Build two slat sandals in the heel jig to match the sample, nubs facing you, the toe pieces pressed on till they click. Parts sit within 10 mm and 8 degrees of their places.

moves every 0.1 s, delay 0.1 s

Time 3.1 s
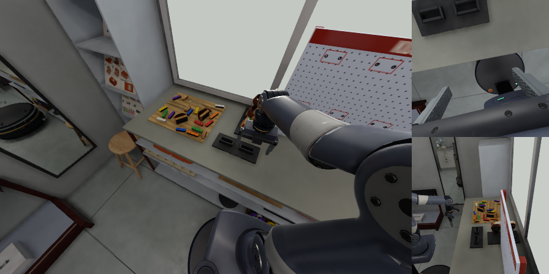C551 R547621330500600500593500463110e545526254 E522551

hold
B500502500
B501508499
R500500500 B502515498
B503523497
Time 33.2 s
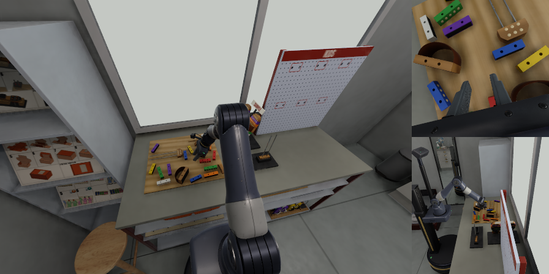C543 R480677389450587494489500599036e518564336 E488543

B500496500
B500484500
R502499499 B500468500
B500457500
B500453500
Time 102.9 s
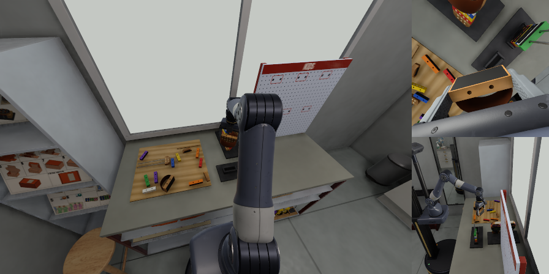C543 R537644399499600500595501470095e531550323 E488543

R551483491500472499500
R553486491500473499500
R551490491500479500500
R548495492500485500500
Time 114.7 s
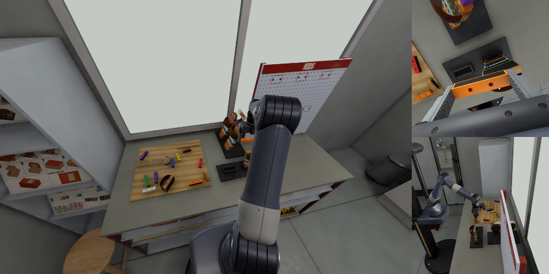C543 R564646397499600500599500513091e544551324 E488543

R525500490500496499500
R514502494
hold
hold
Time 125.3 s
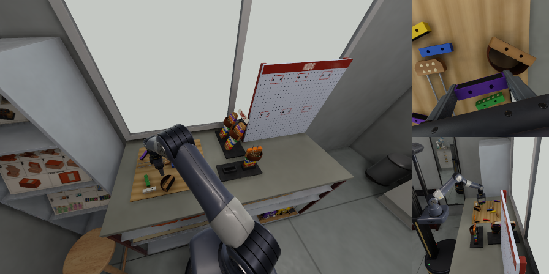C543 R432686375500600501536501407081e477575325 E488543

R553480506499485499500
R552479507500484499500
R552478506500483500500
R551478505500483500500
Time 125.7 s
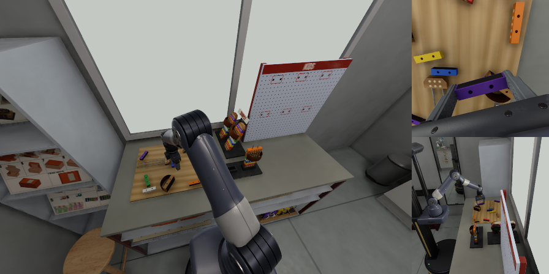C543 R455677378499600500556500417081e490563325 E488543

R552479506500483499500
R551480507500484499500
R552481507500484499500
R552482506500483500500
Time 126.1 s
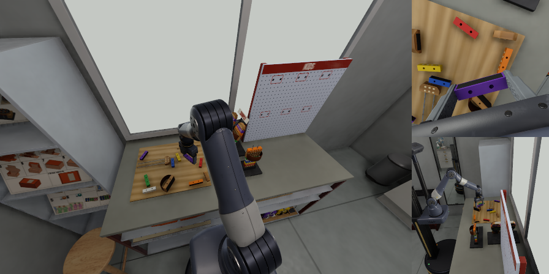C543 R477668381499600500575500434081e503554323 E488543

R551483506500483500500
R550484507500483499500
R552483508500483499500
R552483507500483500500
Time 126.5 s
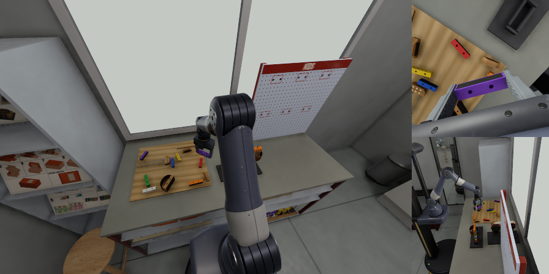C543 R499661384500600500589500455081e515548320 E488543

R552485506500484500500
R552487506500483499500
R553486507500483499500
R553485507500484499500
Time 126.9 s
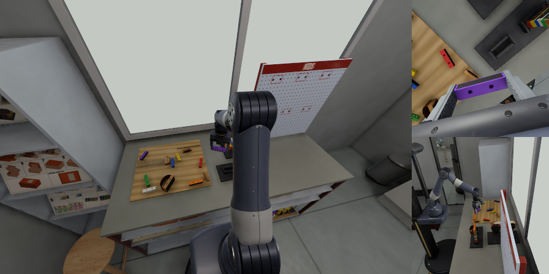C543 R522654387500600500598500479081e526546319 E488543

R553485507500484500500
R552486506500483500500
R550488506500485499500
R549490507500488499500
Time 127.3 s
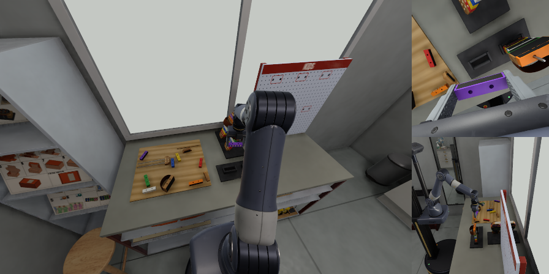C543 R545648390499600500600501504081e536546318 E488543

R550490507500491500500
R550491507500493500500
R540499504
R528508501
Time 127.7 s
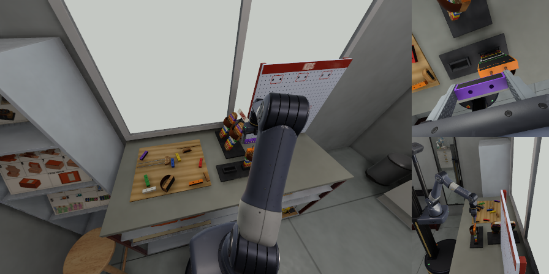C543 R567644393499600499598501519081e545549320 E488543

R515507499
R504502499
hold
hold
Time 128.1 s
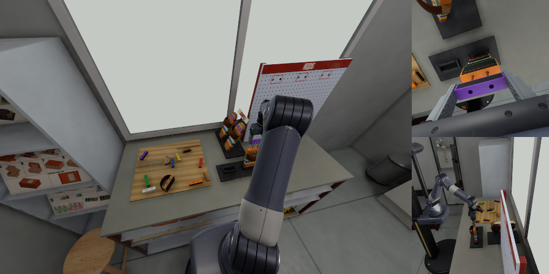C543 R574646394500600499598500520081e549551322 E488543

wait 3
R499500499
hold
R499499499
hold
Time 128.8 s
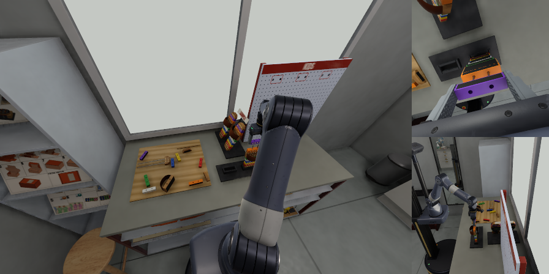C543 R574646394500600499598500520081e549551322 E488543

hold
R501504496
R501508495501500500500
R501509496
R501507499
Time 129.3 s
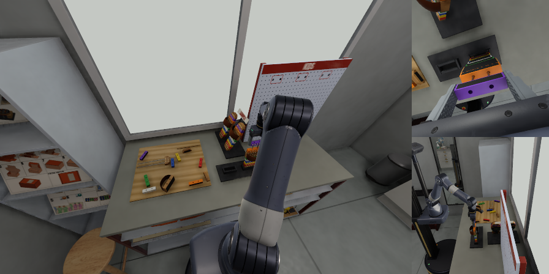C543 R574649392500600500598500520081e549551322 E488543

R500508500
R500508500
R500506499
hold
